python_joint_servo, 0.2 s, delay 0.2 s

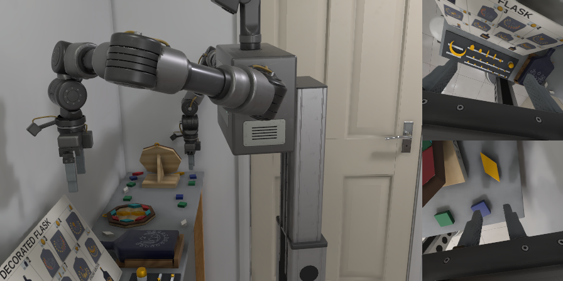R joints 51 89 -111 86 -29 3 99, 201 -687 53, 0 0 -100, -18 -98 0, 36. L joints 114 37 -108 100 -83 18 151, 531 291 395, 0 0 -100, 0 -100 0, 110. Torso joints 933. Base. Camera 310 1408 814, -9 -95 -29, -99 10 -3
right.servo_j([0.884, 1.562, -1.944, 1.504, -0.508, 0.052, 1.724])
right.gripper.move(0.036)
left.servo_j([1.997, 0.644, -1.890, 1.748, -1.457, 0.323, 2.639])
left.gripper.move(0.110)
torso.move(0.933)
base.move(0.000, 0.000, 0.000)

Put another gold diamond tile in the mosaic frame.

right.servo_j([0.907, 1.458, -1.899, 1.332, -0.582, 0.129, 1.707])
right.gripper.move(0.033)
left.servo_j([1.998, 0.644, -1.889, 1.750, -1.457, 0.323, 2.640])
